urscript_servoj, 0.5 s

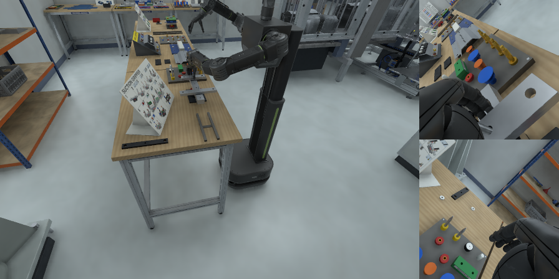R joints -65 71 92 126 88 -80 17, 361 -442 1209, 0 0 -100, 100 0 0, 81, tips 13 -10 103, 18 89 104, 3 89 105, -11 90 102, -24 88 86. L joints 69 0 -87 77 79 -53 -18, 439 -191 980, 1 2 -100, 2 100 2, 35, tips 12 -15 104, 18 -62 105, 3 -62 105, -11 -62 102, -23 -58 92. Torso joints 826. Base. Camera 663 1138 1595, -19 -71 -67, -97 24 2
servoj([-1.1293, 1.2457, 1.6036, 2.1941, 1.5302, -1.4018, 0.3021]) # right
rq_move(0) # right
set_thumb([0.013, -0.010, 0.103]) # right
set_index([0.018, 0.089, 0.104]) # right
set_middle([0.003, 0.089, 0.105]) # right
set_ring([-0.011, 0.090, 0.102]) # right
set_little([-0.024, 0.088, 0.086]) # right
servoj([1.2104, 0.0010, -1.5206, 1.3514, 1.3717, -0.9319, -0.3060]) # left
rq_move(145) # left
set_thumb([0.012, -0.015, 0.104]) # left
set_index([0.018, -0.062, 0.105]) # left
set_middle([0.003, -0.062, 0.105]) # left
set_ring([-0.011, -0.062, 0.102]) # left
set_little([-0.023, -0.058, 0.092]) # left
set_torso([0.826])
set_base([0.000, 0.000, 0.0000])

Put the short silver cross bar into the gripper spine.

servoj([1.2053, 0.0018, -1.5216, 1.3521, 1.3661, -0.9301, -0.3059]) # left
rq_move(192) # left
set_thumb([0.014, -0.038, 0.098]) # left
set_index([0.017, -0.049, 0.102]) # left
set_middle([0.004, -0.054, 0.103]) # left
set_ring([-0.011, -0.059, 0.101]) # left
